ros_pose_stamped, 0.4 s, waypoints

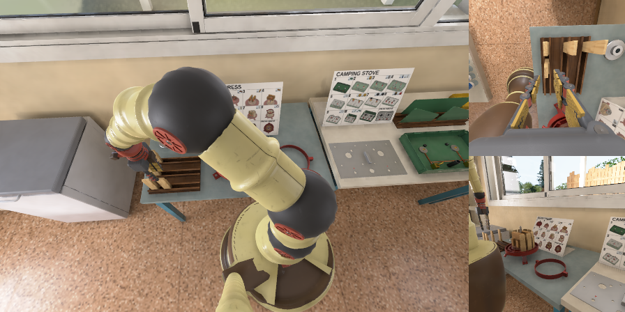R 452 358 961, 0 -1 -100, 95 -30 0, 32. Base. Camera 36 172 1706, 44 -18 -88, -38 -93 0
pose: {position: {x: 0.4522, y: 0.3581, z: 0.9613}, orientation: {x: 0.805, y: 0.593, z: -0.001, w: 0.003}}
gripper: {position: 0.0322}
base: {forward: 0.0000, left: 0.0000, turn_left: 0.000}

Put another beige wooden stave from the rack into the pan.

pose: {position: {x: 0.4527, y: 0.3613, z: 0.9323}, orientation: {x: 0.810, y: 0.586, z: 0.001, w: 0.001}}
base: {forward: 0.0000, left: -0.0001, turn_left: 0.000}
